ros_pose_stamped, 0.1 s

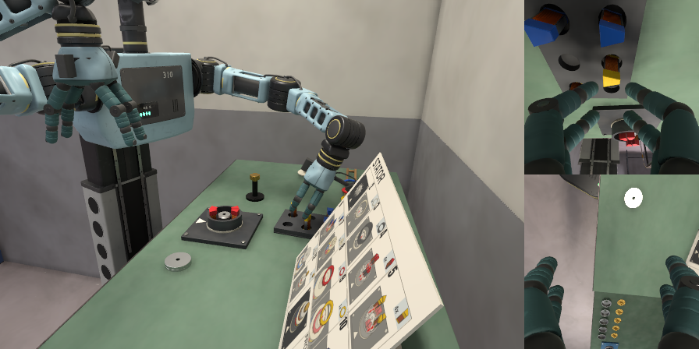R 341 -305 321, 0 0 -100, 88 47 0, 112, tips 19 -66 131, 19 66 131, -19 66 131, -19 -66 131. L 511 105 73, -40 -11 -91, 27 -96 0, 27, tips 18 22 131, 19 -22 131, -19 -22 131, -19 22 131. Base. Camera 867 -594 451, -53 77 -35, 82 57 0
right_pose: {position: {x: 0.3412, y: -0.3046, z: 0.3206}, orientation: {x: 0.515, y: 0.857, z: 0.000, w: 0.000}}
right_gripper: {position: 0.1117}
right_thumb: {thumb_x: 0.0186, thumb_y: -0.0659, thumb_z: 0.1311}
right_index: {index_x: 0.0186, index_y: 0.0658, index_z: 0.1312}
right_middle: {middle_x: -0.0186, middle_y: 0.0658, middle_z: 0.1312}
right_ring: {ring_x: -0.0186, ring_y: -0.0658, ring_z: 0.1312}
left_pose: {position: {x: 0.5106, y: 0.1045, z: 0.0729}, orientation: {x: 0.968, y: 0.134, z: -0.209, w: 0.029}}
left_gripper: {position: 0.0274}
left_thumb: {thumb_x: 0.0181, thumb_y: 0.0219, thumb_z: 0.1310}
left_index: {index_x: 0.0186, index_y: -0.0217, index_z: 0.1314}
left_middle: {middle_x: -0.0186, middle_y: -0.0219, middle_z: 0.1309}
left_ring: {ring_x: -0.0186, ring_y: 0.0219, ring_z: 0.1311}
base: {forward: 0.0000, left: 0.0000, turn_left: 0.000}

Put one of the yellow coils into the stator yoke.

right_pose: {position: {x: 0.3413, y: -0.3046, z: 0.3206}, orientation: {x: 0.515, y: 0.857, z: 0.000, w: 0.001}}
right_thumb: {thumb_x: 0.0186, thumb_y: -0.0658, thumb_z: 0.1312}
right_index: {index_x: 0.0186, index_y: 0.0657, index_z: 0.1312}
right_middle: {middle_x: -0.0186, middle_y: 0.0657, middle_z: 0.1312}
right_ring: {ring_x: -0.0186, ring_y: -0.0657, ring_z: 0.1312}
left_pose: {position: {x: 0.5115, y: 0.1044, z: 0.0593}, orientation: {x: 0.969, y: 0.134, z: -0.204, w: 0.030}}
left_gripper: {position: 0.0167}
left_thumb: {thumb_x: 0.0181, thumb_y: 0.0169, thumb_z: 0.1310}
left_index: {index_x: 0.0186, index_y: -0.0157, index_z: 0.1314}
left_middle: {middle_x: -0.0186, middle_y: -0.0169, middle_z: 0.1309}
left_ring: {ring_x: -0.0186, ring_y: 0.0169, ring_z: 0.1311}
base: {forward: 0.0001, left: 0.0000, turn_left: 0.000}
